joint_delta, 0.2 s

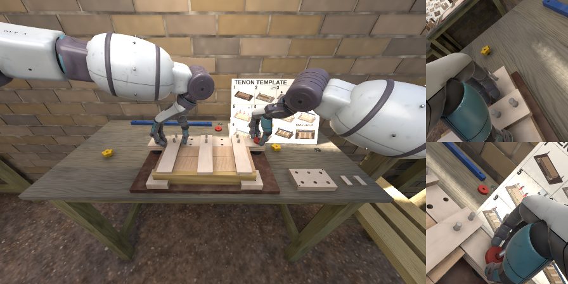R joints 117 48 -74 113 65 -72 40, 760 -97 92, 0 0 -100, 90 43 0, 30, tips 22 33 153, 30 83 154, 6 84 154. L joints 150 39 -116 106 95 -111 157, 696 240 89, -6 -1 -100, 14 -99 0, 61, tips 22 -17 153, 30 -99 154, 6 -98 154. Torso joints 283. Camera 263 13 427, 79 12 -60, 15 -99 0

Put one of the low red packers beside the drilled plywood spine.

R497500499500498502500485t500508498i500496499m500496499 L500500500500500500500499t500500500i500499500m500500500
